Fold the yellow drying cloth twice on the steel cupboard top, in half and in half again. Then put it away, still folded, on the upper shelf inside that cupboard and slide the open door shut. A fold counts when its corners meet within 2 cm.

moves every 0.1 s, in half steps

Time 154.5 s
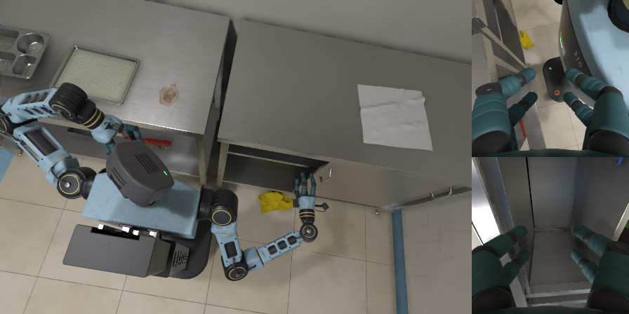C568 R597763328504507600500600493058t518463631i519537631m481537631r481463631e525770245 L438702331553582477459500409036t519526631i519474631m481474631r481526631e346699351

R500558498e500558500 L500560498e500558500
R500558498e502558500 L500558498e500558500
R500556500e502558500 L500556500e500558500
R498558500e502558500 L498558500e500560500
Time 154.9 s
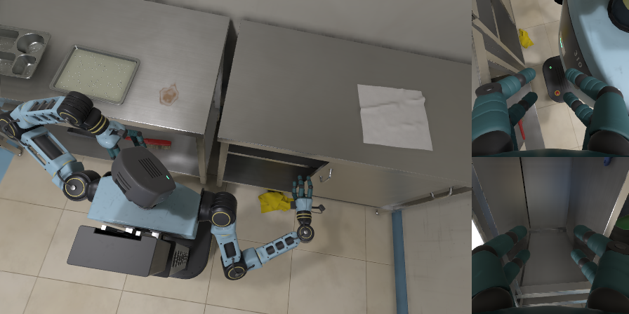C568 R597772328504507600500600493058t518463631i519537631m481537631r481463631e525779245 L438711331553582477459500409036t519526631i519474631m481474631r481526631e346708351

R498556500e500558500 L498558500e500560500
R498558498e500558500 L498558498e500558500
R500556498e502558500 L498556498e500558500
R500558500e502560500 L500558498e500558500
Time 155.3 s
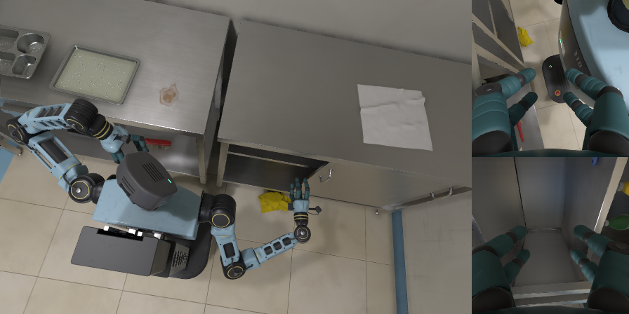C568 R597782328504507600500600493058t518463631i519537631m481537631r481463631e525788245 L438720331553582477459500409036t519526631i519474631m481474631r481526631e346717351

R500560500e502562502 L500562500e500562500
R500560500e500562500 L500562500e500562500
R498562500e500562500 L498562500e500562500
R498562498e500560500 L498562500e500562500
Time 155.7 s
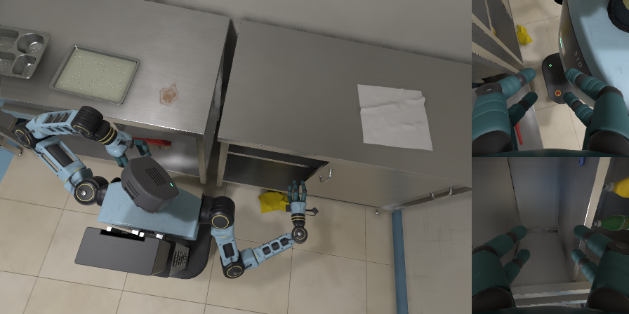C568 R597791328504507600500600493058t518463631i519537631m481537631r481463631e525797245 L438729331553582477459500409036t519526631i519474631m481474631r481526631e346726351

R498560500e500560500 L498560498e500560500
R500558500e500560500 L500560498e500560500
R500558500e502560500 L500560498e500560500
R500558500e502560500 L500560500e500560500
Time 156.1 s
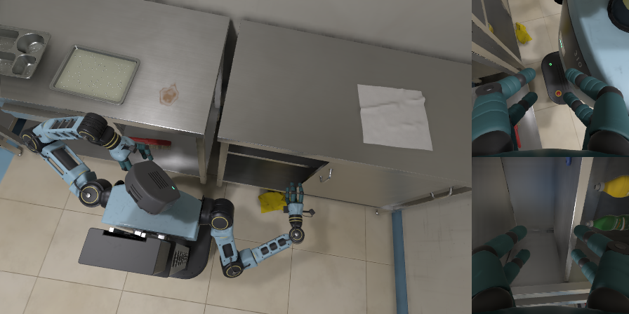C568 R597800328504507600500600493058t518463631i519537631m481537631r481463631e525807245 L438739331553582477459500409036t519526631i519474631m481474631r481526631e346736351

R500558498e500560500 L498558500e500560500
R500558498e500560500 L498558500e500558500
R500558498e500560500 L498558500e500560500
R498560500e500560500 L500560500e500560500
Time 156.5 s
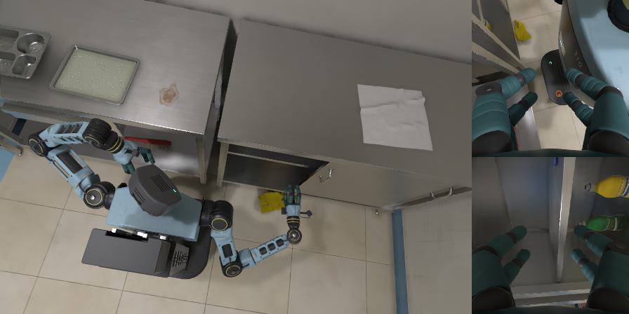C568 R597810328504507600500600493058t518463631i519537631m481537631r481463631e525816245 L438748331553582477459500409036t519526631i519474631m481474631r481526631e346745351

R498558500e500560500 L500560498e500560502
R498560500e500558500 L500560498e500560500
R500558500e502558500 L498558498e500558500
R500558500e502558500 L498558500e500558500
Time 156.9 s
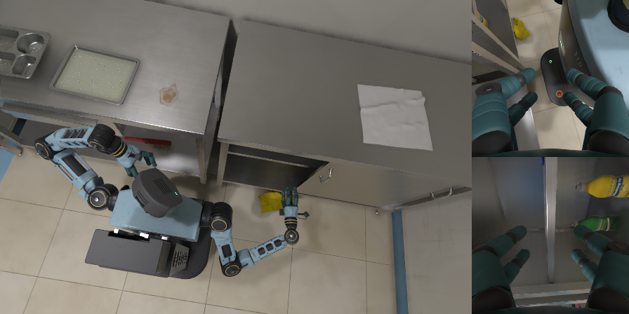C568 R597819328504507600500600493058t518463631i519537631m481537631r481463631e525825245 L438757331553582477459500409036t519526631i519474631m481474631r481526631e346754351

R500556500e502558500 L498556500e500558500
R500554500e502558500 L500554500e502556502
R500548498e502556498 L500548500e504554502
R500540498e504550498 L500542498e504548502
